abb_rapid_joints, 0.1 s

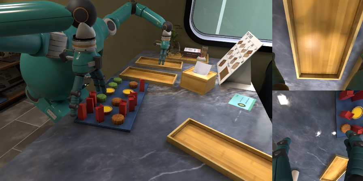R joints 114 121 -65 120 -67 96 120, 382 -419 187, 0 0 -100, 0 100 0, 126, tips 0 -75 146, 12 74 147, -12 74 147. L joints 65 116 -48 109 -74 68 111, 428 481 40, 0 0 -100, -5 100 0, 126, tips 0 102 126, 12 -102 129, -12 -102 129. Torso joints 279. Base. Camera 667 -841 472, -28 84 -46, 94 33 4
T_ROB_R: MoveAbsJ [114.3,120.8,-65.4,120.3,-67.1,96.0,119.9], vmax, fine, tool0;
T_ROB_R: g_MoveTo 126.1;
T_ROB_R: Set_thumb [0.0,-74.9,145.6];
T_ROB_R: Set_index [11.5,73.6,146.7];
T_ROB_R: Set_middle [-11.5,73.6,146.7];
T_ROB_L: MoveAbsJ [64.9,115.9,-47.7,108.9,-73.7,68.3,110.8], vmax, fine, tool0;
T_ROB_L: g_MoveTo 126.1;
T_ROB_L: Set_thumb [0.0,101.9,125.9];
T_ROB_L: Set_index [11.5,-101.7,129.0];
T_ROB_L: Set_middle [-11.5,-101.7,129.0];
Set_torso [279.1];
Set_base [0.0,0.0,0.0];

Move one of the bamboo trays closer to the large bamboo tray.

T_ROB_L: MoveAbsJ [62.8,116.9,-50.2,109.9,-73.8,63.8,110.0], vmax, fine, tool0;
T_ROB_L: Set_thumb [0.0,101.6,126.7];
T_ROB_L: Set_index [11.5,-101.5,128.7];
T_ROB_L: Set_middle [-11.5,-101.5,128.7];
Set_base [-0.1,-0.1,0.0];
